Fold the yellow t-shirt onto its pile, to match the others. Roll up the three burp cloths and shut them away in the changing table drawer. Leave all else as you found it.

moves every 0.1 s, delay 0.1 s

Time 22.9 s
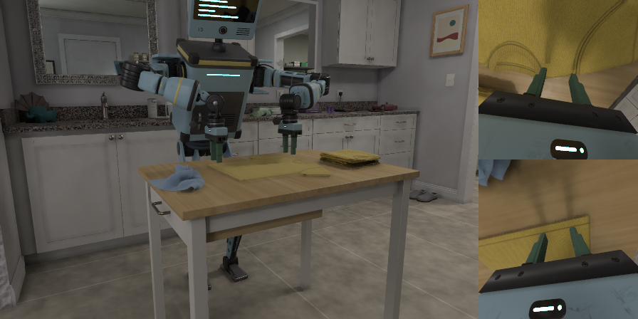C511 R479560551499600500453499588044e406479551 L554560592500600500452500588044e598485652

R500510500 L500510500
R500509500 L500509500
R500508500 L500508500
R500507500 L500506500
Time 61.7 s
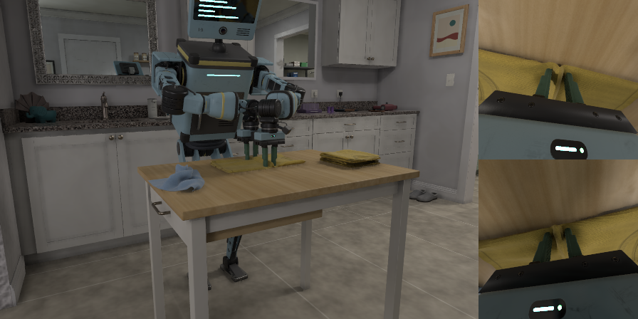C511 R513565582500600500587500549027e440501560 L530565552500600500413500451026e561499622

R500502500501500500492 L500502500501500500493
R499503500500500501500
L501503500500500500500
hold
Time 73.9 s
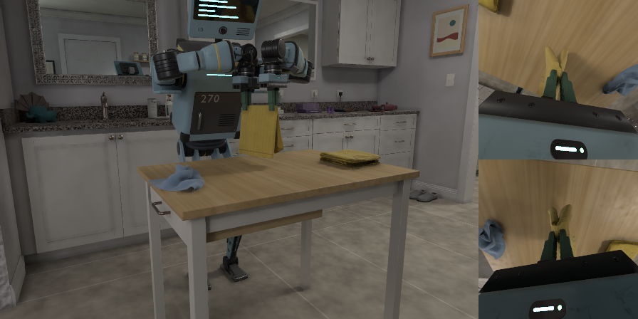C511 R508511577500600500565500576008e436470553 L534511555500600500435500424008e570470622

R492495490500483500500 L505495506501483500500
R492494489500483500500 L504493506500482500500
R493495489500483500500 L503495507500483500500
R495494488500483500500e491489498 L503495507500483500500e508493505
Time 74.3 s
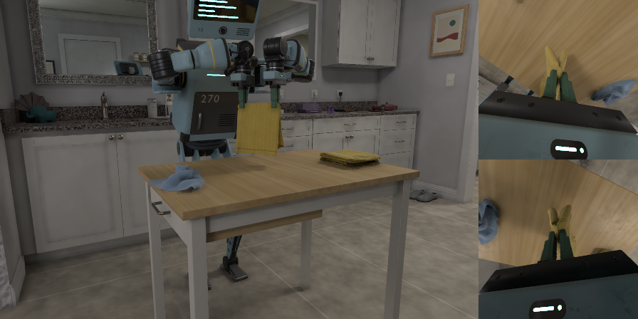C511 R504509573500600500543500590008e432470552 L536509558500600500457500410008e573470623

R495494488500483500500e491483499 L503495508500483500500e508488506
R496494488500482500500e492489500 L502494508500483500500e508491506
R497494487500483500500e495495500 L501494508500483500500
R497497488500484501500e496500499 L501497509501483500500
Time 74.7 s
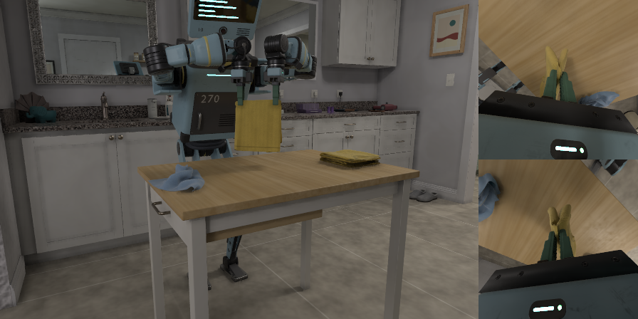C511 R502507567500600500518500598008e428465551 L536507562500600500482500402008e576466626

R498495489500484500500e495498499 L501494507500484500500
R497496490500485500500 L499496507500486500500
R498494490500487500500 L498494506500487500500
R499496490500488500500 L498497506501488500500
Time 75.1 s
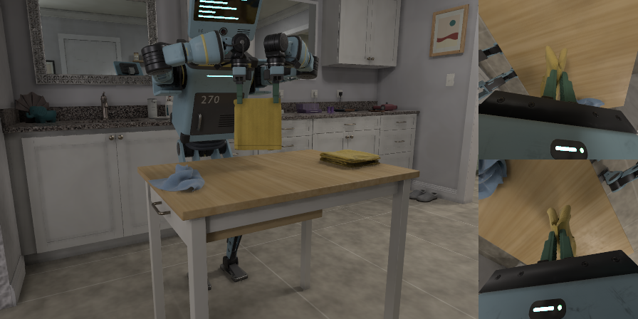C511 R501504562499600500493500600008e427465551 L536505565500600500507500400008e578466627

R500496491500488500500 L499497505500488500500e503492504
R500497493500490500500 L499497505500490500500e503488504
R500498495500492500500 L498497504500492500500e502490503
R499500497 Le501496502
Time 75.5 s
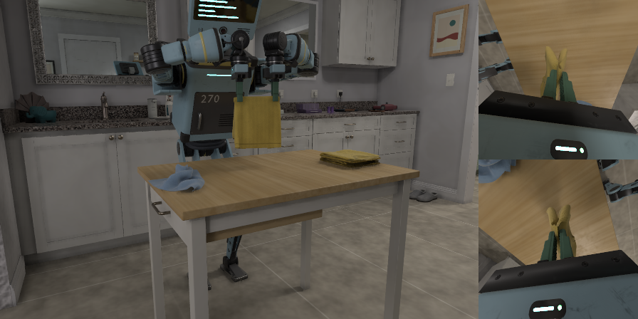C511 R501503559499600501479499598008e427464551 L535504567500600500521500402008e579462629

L500498500500498501500
hold
R500501500500499500500 L500501500500500500500
hold
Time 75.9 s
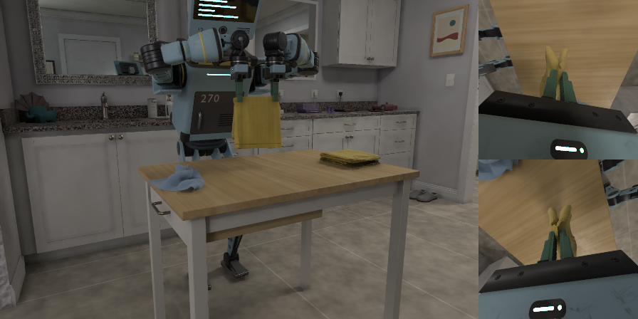C511 R501503559500600500479500598008e426464551 L535503567499600500522500402008e579462629

L500500500
hold
B502503503
B505510508
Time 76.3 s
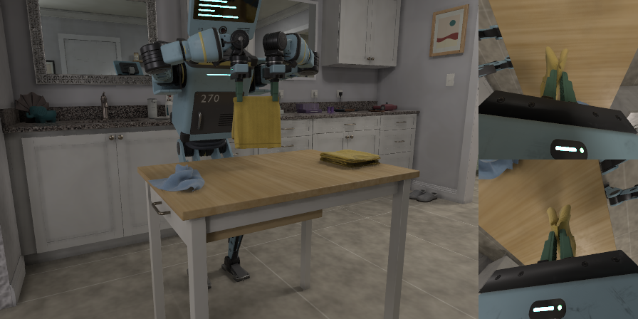C511 R502503559500600500478500598008e427464551 L536503567500600500522500402008e580462629

B509518514
R504501501 B513525519
B516530523
B516531524
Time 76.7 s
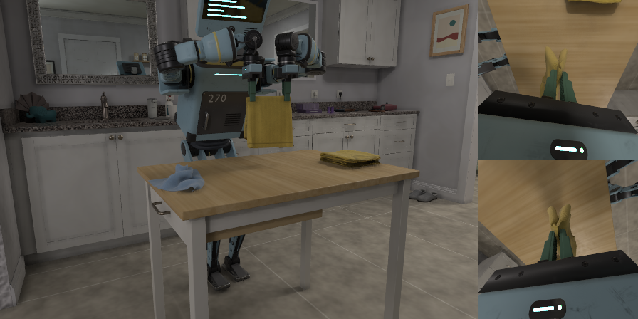C511 R520503562500600500473500596008e445464550 L553504571500600500527500404008e593462636

B515530523
B513526520
B510519515
B506511509
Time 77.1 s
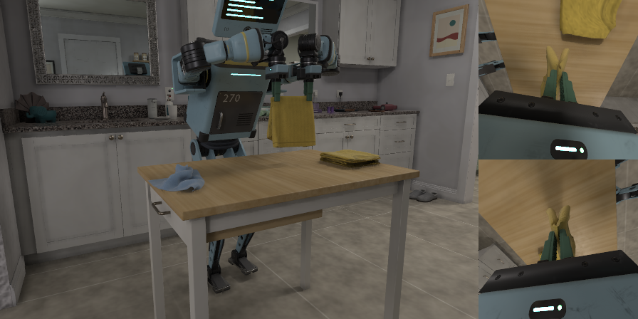C511 R540503566499600500467500594008e466464549 L573504577499600500533500406008e608462644

hold
B500501501
hold
B501502502
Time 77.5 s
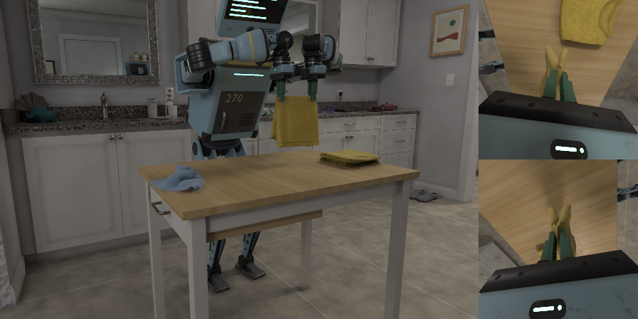C511 R541503566500600500466500594008e468464549 L574503578500600500534500406008e610462645

B502503502
B503504503
B503505504
B503506504
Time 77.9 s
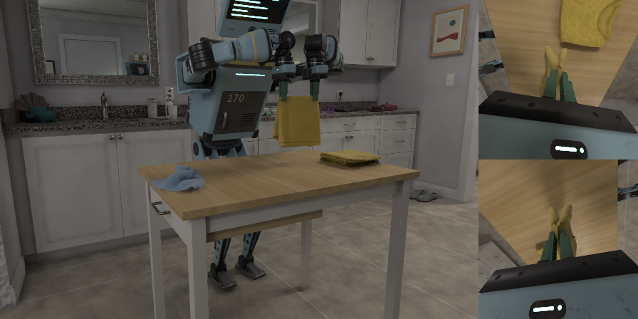C511 R545503567500600500465500594008e471464549 L577504579500600500534500406008e612462646

B503506504
B503507505
B504507506
B504507506
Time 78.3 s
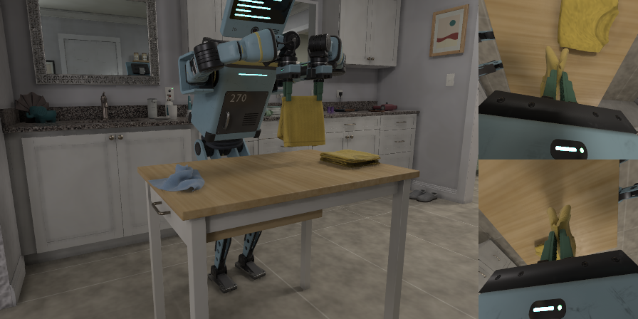C511 R549503568500600500464500593008e476464549 L582503581500600500536500407008e616462649

B504508506
B505509507
B505509507
B505509507
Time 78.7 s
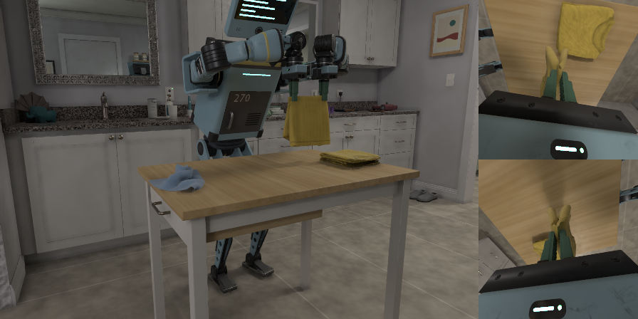C511 R557503570500600500462500592008e483464550 L589504584500600500538500407008e621462652

B505509507
B505509508
B505509508
B505510507
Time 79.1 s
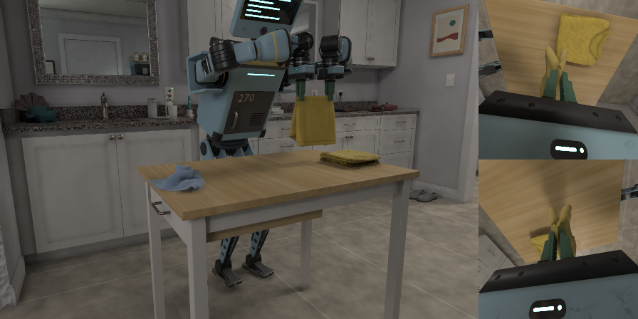C511 R563503572500600500460500592008e491464550 L595504586500600500540500408008e626462655

B505510507
B505509507
B504509507
B504509507
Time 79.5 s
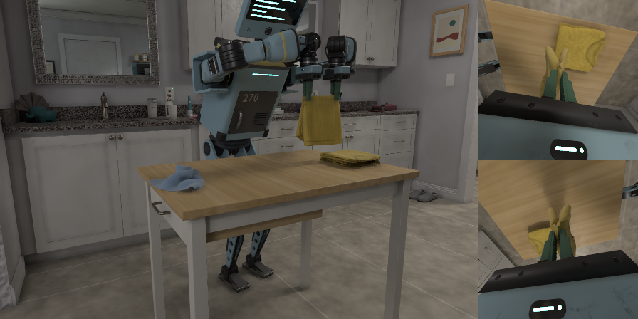C511 R570503574500600500458500591008e498464551 L601504589500600500542500409008e631462659

B504508507
B504507506
B504507505
B504507505
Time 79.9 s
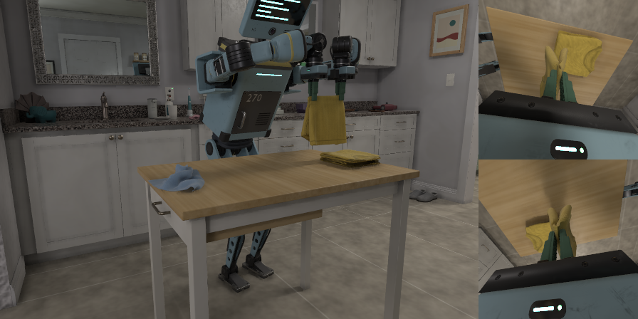C511 R575503576500600500456500590008e504464552 L607504592500600500544500410008e635462662

B504506505
B503506505
B502505504
B502504503
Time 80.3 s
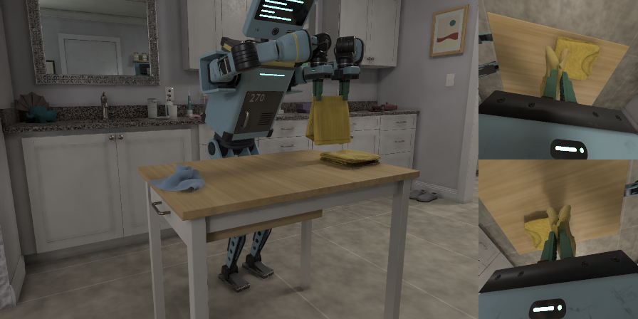C511 R580503578500600500455500589008e509464552 L611504594500600500545500411008e638462665

B502503502
B502502502
B501502501
hold
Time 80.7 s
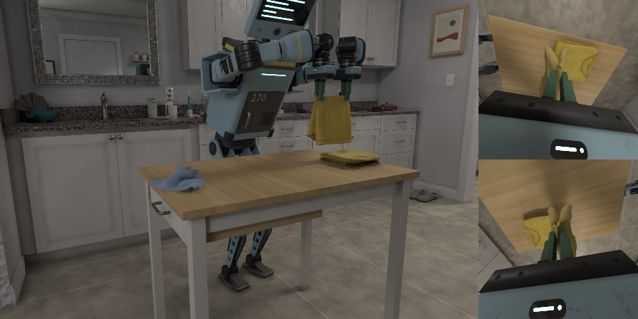C511 R582503579500600500455500589008e511464552 L613504594500600500545500411008e639462666

hold
hold
hold
hold
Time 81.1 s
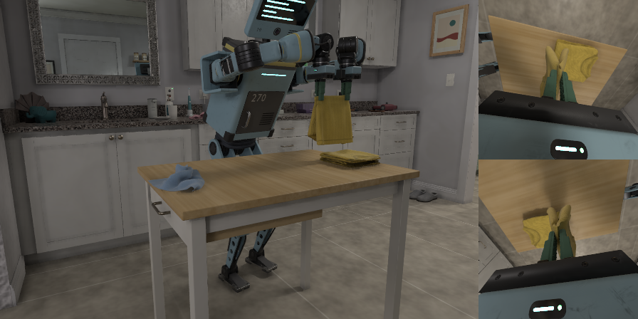C511 R582503579500600500455500589008e511464552 L613504595500600500545500411008e639462666

hold
hold
hold
hold
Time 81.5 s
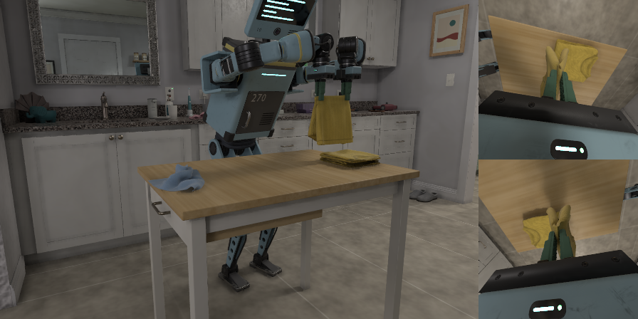C511 R582503579500600500455500589008e511464552 L613504595500600500545500411008e639462666

hold
hold
hold
hold
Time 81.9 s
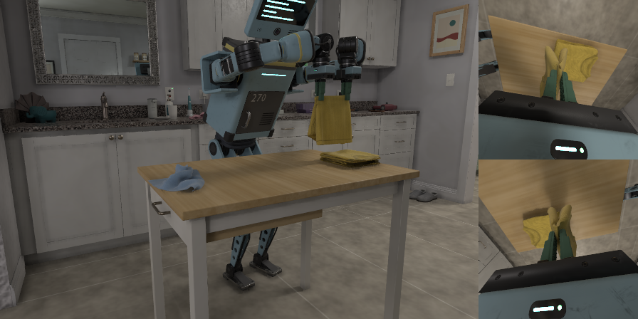C511 R582503579500600500455500589008e511464552 L613504595500600500545500411008e639462666

hold
hold
hold
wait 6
B496504497
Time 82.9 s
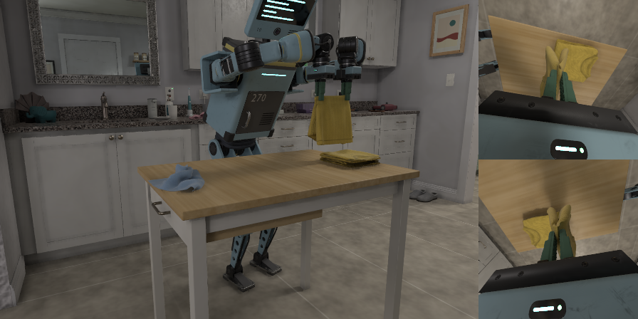C511 R582503579500600500455500589008e511464552 L613504595500600500545500411008e639462666

B489510493
B481517488
B475523484
B470528481
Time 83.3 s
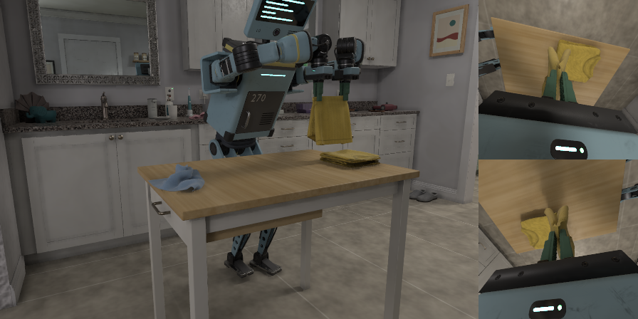C511 R578503586500600500458500591008e507464563 L610504601500600500542500409008e639462671

B466532479
B465534477
B464535476
B464534477
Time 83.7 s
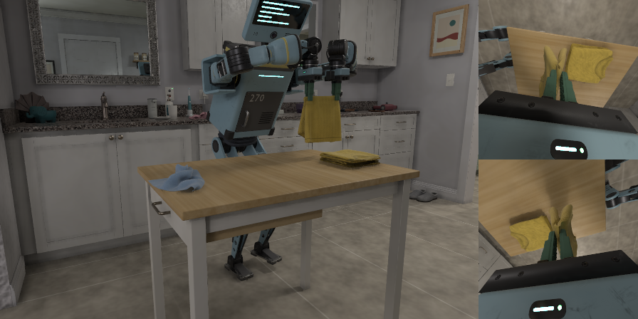C511 R573503601500600500463500593008e499464585 L605503614500600500537500407008e638462684

B467531478
B471528481
B476523484
B481517488
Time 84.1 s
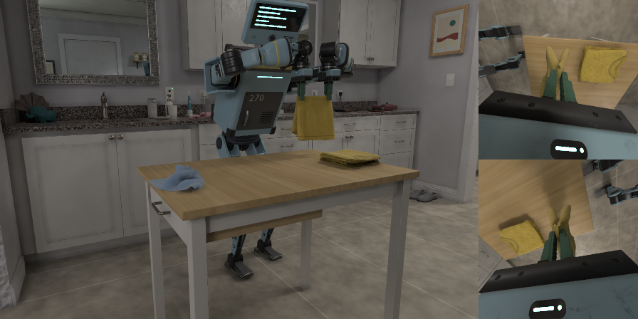C511 R568503617500600500469500595008e494464604 L601503628500600500531500405008e639462695

B488511492
hold
hold
B501501498
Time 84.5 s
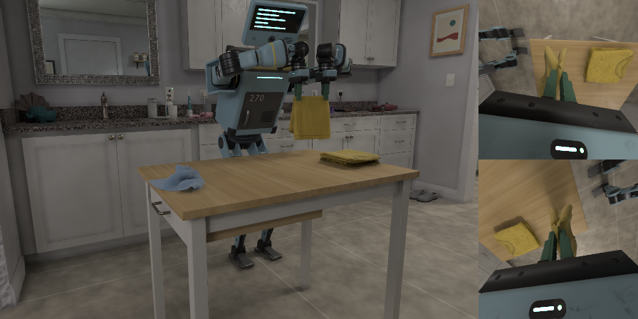C511 R567503622500600500471500596008e493464608 L600503633500600500529500404008e639462697

B501504496
B501506495
B501507493
B501508491
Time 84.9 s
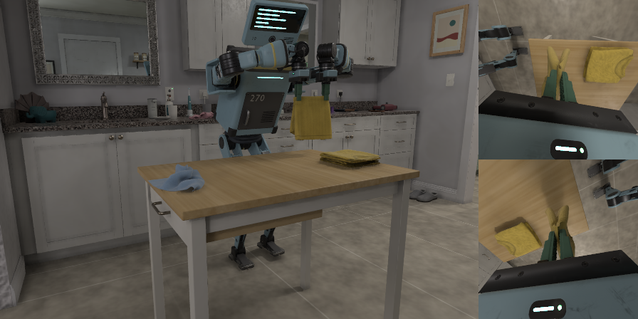C511 R567503622500600500472500596008e493464609 L601503632500600500528500404008e640462696

B501509490
B502511489
B503513488
B503514486
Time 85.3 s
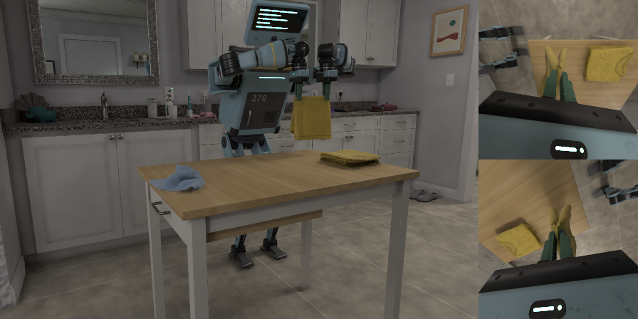C511 R568503622500600500475500597008e493464612 L601503631500600500525500403008e643462694

B503515484
B503516483
B503518481
B504519480
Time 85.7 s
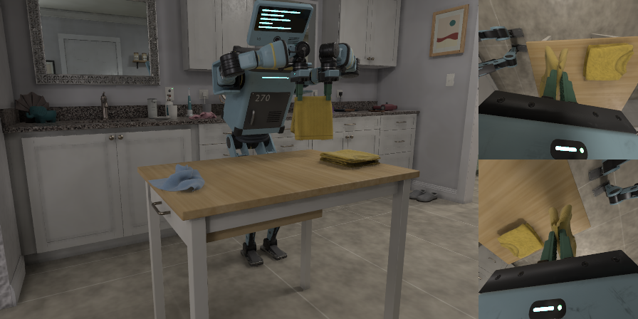C511 R568503622500600500480500598008e493464616 L602503629500600500520500402008e648462690

B505520479
B505522478
B505523476
B505524475
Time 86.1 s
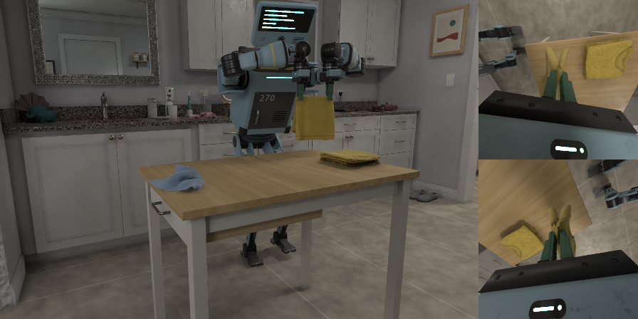C511 R570503622500600500487500599008e494464621 L604504627500600500512500401008e654462684

B505525474
B505526473
B506527472
B506529470
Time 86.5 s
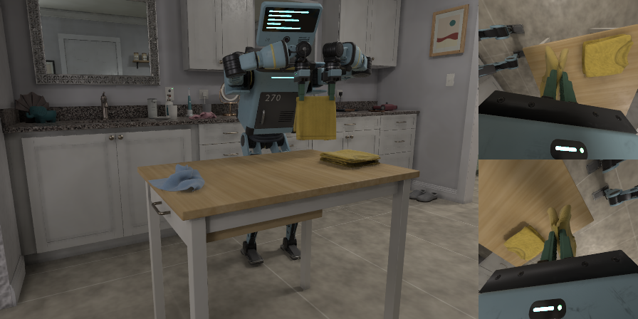C511 R571503622500600500494500600008e496464628 L606504624500600500505500400008e660462677

B506530469
B507530468
B507531467
B507532466
